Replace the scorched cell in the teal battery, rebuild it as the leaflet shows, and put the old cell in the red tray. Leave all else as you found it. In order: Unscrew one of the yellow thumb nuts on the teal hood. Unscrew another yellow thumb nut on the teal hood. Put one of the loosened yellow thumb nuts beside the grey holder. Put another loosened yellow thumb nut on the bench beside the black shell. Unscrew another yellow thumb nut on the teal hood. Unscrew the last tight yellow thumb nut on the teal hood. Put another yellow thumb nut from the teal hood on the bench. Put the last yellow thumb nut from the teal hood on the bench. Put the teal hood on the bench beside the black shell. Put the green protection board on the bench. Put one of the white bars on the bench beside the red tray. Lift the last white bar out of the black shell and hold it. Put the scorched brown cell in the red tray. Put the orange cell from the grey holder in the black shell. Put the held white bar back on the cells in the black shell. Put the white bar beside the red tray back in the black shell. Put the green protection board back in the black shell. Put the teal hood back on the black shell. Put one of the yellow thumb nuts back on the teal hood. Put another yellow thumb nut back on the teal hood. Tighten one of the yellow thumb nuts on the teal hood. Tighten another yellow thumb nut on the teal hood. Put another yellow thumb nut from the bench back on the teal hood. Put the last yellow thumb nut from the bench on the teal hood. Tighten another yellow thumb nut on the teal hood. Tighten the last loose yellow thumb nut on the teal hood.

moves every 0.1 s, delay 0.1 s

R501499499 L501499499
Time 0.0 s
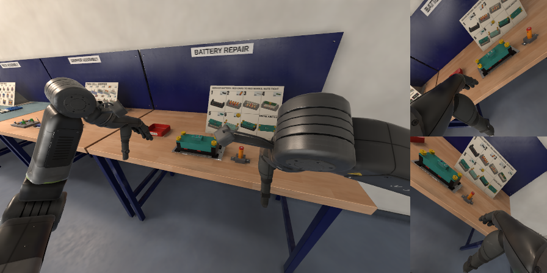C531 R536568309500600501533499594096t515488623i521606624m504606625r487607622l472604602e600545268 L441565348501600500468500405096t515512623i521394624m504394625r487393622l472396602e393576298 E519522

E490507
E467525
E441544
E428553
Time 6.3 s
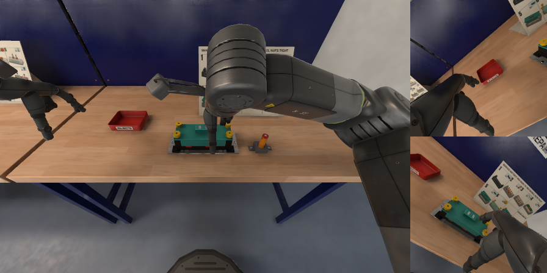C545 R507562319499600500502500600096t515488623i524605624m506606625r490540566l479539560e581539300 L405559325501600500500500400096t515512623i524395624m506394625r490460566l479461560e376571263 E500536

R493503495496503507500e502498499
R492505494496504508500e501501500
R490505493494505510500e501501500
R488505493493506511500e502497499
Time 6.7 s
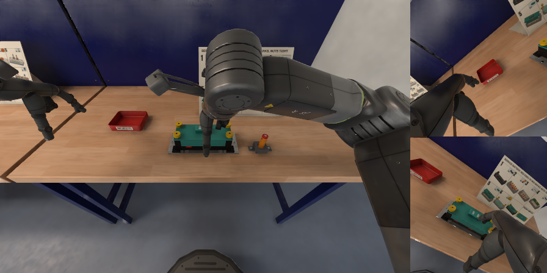C545 R503564317489599495507505600096t515488623i524605624m506606625r490540566l479539560e582539300 L405560325501600500500500400096t515512623i524395624m506394625r490460566l479461560e376571263 E500536

R487505492492508512500e501497499
R486506490491509513500e502498499
R485506488489510514500e502498499
R484505488487512515500e503498499
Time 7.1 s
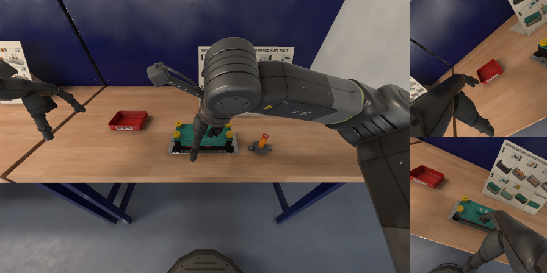C545 R496567313471595486515519597096t515488623i524605624m506606625r490540566l479539560e582538300 L405560325501600500500500400096t515512623i524395624m506394625r490460566l479461560e376571263 E500536

R483505487485514516500e502501500
R483504487484515516500e503499499
R483503486481517516500e502498499
R483501485479519516500e504496498
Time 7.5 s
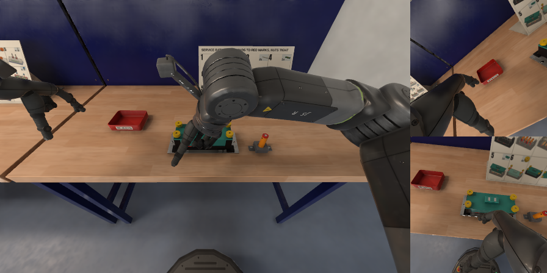C545 R488570307447581476527543586096t515488623i524605624m506606625r490540566l479539560e583537299 L405559325501600500500500400096t515512623i524395624m506394625r490460566l479461560e376571262 E500536

R483502485477521516500e503499499
R483499487475522516500e503500499
R484499488473524515500e503499499
R485497490471526514500e504497498
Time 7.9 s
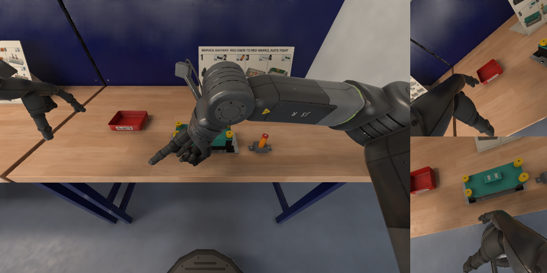C545 R479570301422557472535575556096t515488623i524605624m506606625r490540566l479539560e584536299 L405559325501600500500500400096t515512623i524395624m506394625r490460566l479461560e376571263 E500536

R486496491468527513500e504497498
R487494493465529513500e504498498
R488495495463530511500e504500499
R488494497461530511500e503500499
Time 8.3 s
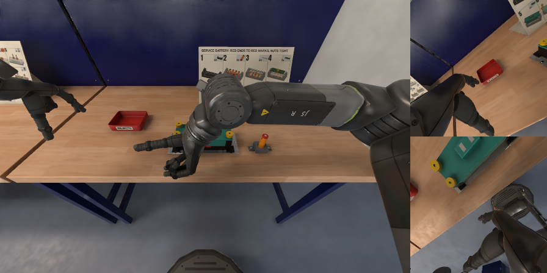C545 R472568297405529488529596501096t515488623i524605624m506606625r490540566l479539560e586535298 L405559325501600500500500400096t515512623i524395624m506394625r490460566l479461560e376571263 E500536

R484491498454530513500e502499499
R480488502449530515500e499503501
R479486511446531516500e498505502
R481488523443534516500e497508503
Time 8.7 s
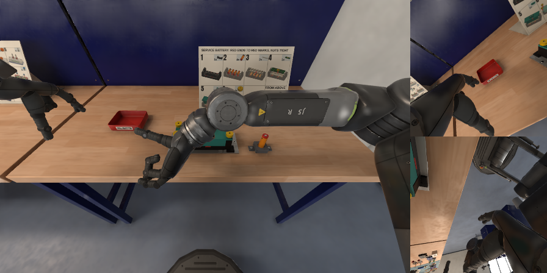C545 R464564298403514518499576436096t515488623i524605624m506606625r490540566l479539560e586534297 L405559325501600500500500400096t515512623i524395624m506394625r490460566l479461560e376571263 E500536

R486492535444536515500e497508503
R492492534449533512500e498501501
R498486526457527509500
R501482518463523507500
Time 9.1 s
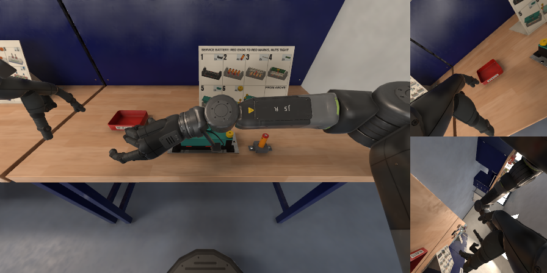C545 R457559311417524551448505415096t515488623i524605624m506606625r490540566l479539560e585536298 L405559325501600500500500400096t515512623i524395624m506394625r490460566l479461560e376571262 E500536

R504485517466522506500
R506489520466523505500
R509493521465525504500e499479494
R511497520467525504500e498482494 Le500501500
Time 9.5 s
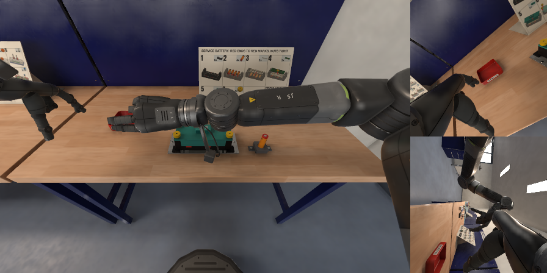C545 R459554322434547558425460447096t515488623i524605624m506606625r490540566l479539560e585528296 L405560325501600500500500400096t515512623i524395624m506394625r490460566l479461560e376571262 E500536

R514500519467526503500e499481493
R517503518468526503500e498482493
R520506515469526502500e500482492
R522508512470527501500e498482492
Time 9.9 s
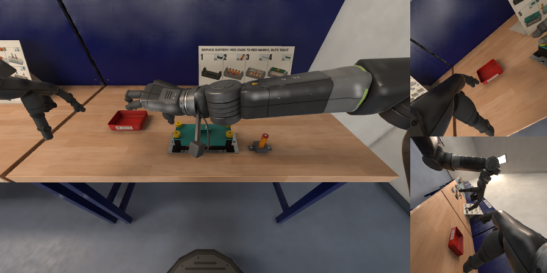C545 R465555331451572550418443502096t515488623i524605624m506606625r490540566l479539560e584520293 L405559325501600500500500400096t515512623i524395624m506394625r490460566l479461560e376571263 E500536

R524510508471527500500e498483492
R526511511472530501500e497483492
R531510520474537502500e493485494
R535509526476542502500e491489497
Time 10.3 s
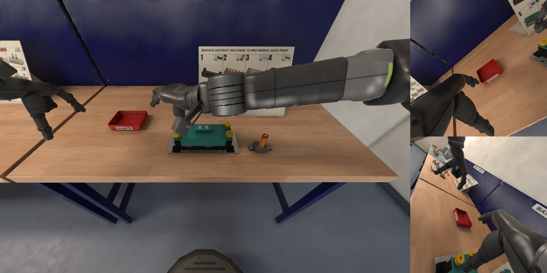C545 R475560336467589531431454557096t515488623i524605624m506606625r490540566l479539560e584513290 L405559325501600500500500400096t515512623i524395624m506394625r490460566l479461560e376571263 E500536

R538507524478543503500e491491498
R539506518481542503500e491492498
R540505512484542502500e491492498
R539503506486540501500e491491497
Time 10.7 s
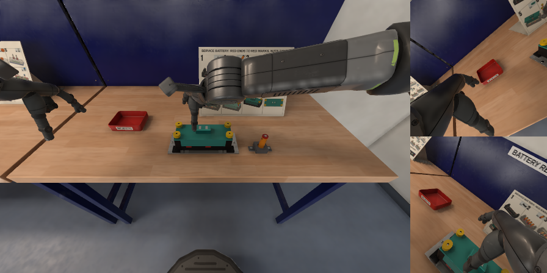C545 R492565345477596517482479596096t515488623i524605624m506606625r490540566l479539560e582509289 L405560325501600500500500400096t515512623i524395624m506394625r490460566l479461560e376571262 E500536

R537501501488538500500e491491497
R535500497489536499500
R533499494491534499500
R531497492493531498500
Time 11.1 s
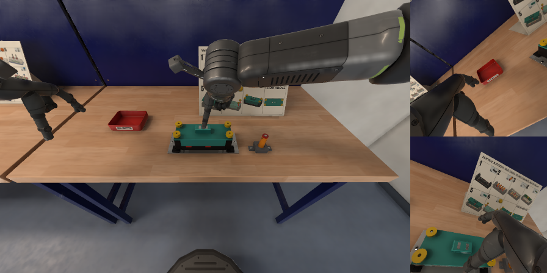C545 R508567346484598509538498593096t515488623i524605624m506606625r490540566l479539560e579506287 L405559325501600500500500400096t515512623i524395624m506394625r490460566l479461560e376571263 E500536

R528495490494529497500
R525494488494526497500
R523494487495524496500
R520493487496521496500
